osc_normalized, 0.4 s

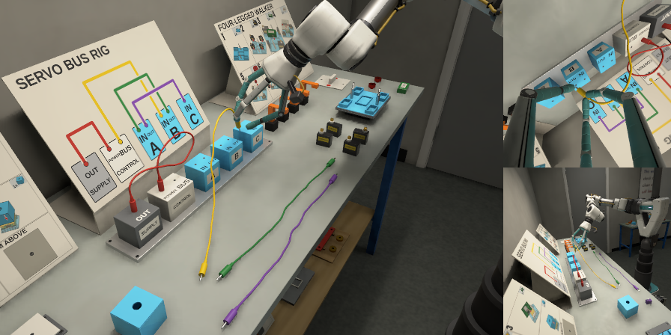R 649 -71 152, 61 12 -78, 69 39 61, 20, tips 0 -35 200, 6 0 194, -8 2 195. Base. Camera 215 674 610, 39 -72 -57, -88 -47 -1

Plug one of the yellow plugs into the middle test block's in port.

[0.177, 0.021, -0.130, 0.154, -0.024, -0.044, 0.78, 0.000, 0.000, 0.000, 0.000, 0.000, 0.000, 0.000, 0.000, 0.000, 0.000, 0.000, 0.000]
